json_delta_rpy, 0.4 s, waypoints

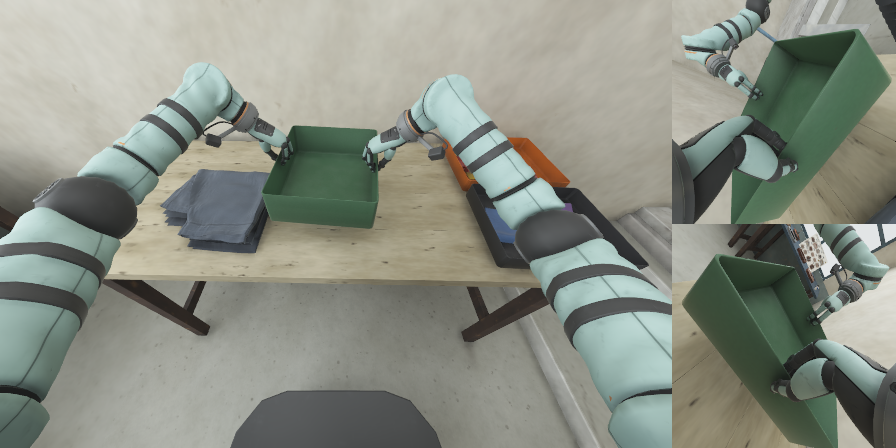R 641 -102 978, 26 -3 -97, 9 100 0, 0, tips 13 36 104, 19 45 106, 3 46 104. L 667 142 978, 26 -2 -97, 10 99 0, 0, tips 12 -33 104, 17 -42 104, 2 -42 105. Base. Head 0 40. Camera 169 1 1321, 64 0 -77, 0 -100 0

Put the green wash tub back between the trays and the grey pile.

{"right": {"position": {"x": 0.5, "y": 1.9, "z": -51.7}, "thumb": {"thumb_x": 3.0, "thumb_y": 28.1, "thumb_z": -16.0}, "index": {"index_x": -3.0, "index_y": -22.0, "index_z": -12.0}, "middle": {"middle_x": 1.0, "middle_y": -6.0, "middle_z": -3.0}}, "left": {"position": {"x": 0.4, "y": 2.1, "z": -52.8}, "rotation": {"roll": 0.0, "pitch": -0.1, "yaw": 0.1}, "thumb": {"thumb_x": 5.2, "thumb_y": -28.1, "thumb_z": -15.0}, "index": {"index_x": -1.8, "index_y": 15.7, "index_z": -8.5}, "middle": {"middle_x": 2.6, "middle_y": 11.0, "middle_z": -6.1}}, "base": {"forward": 0.0, "left": 0.4, "turn_left": 0.0}}
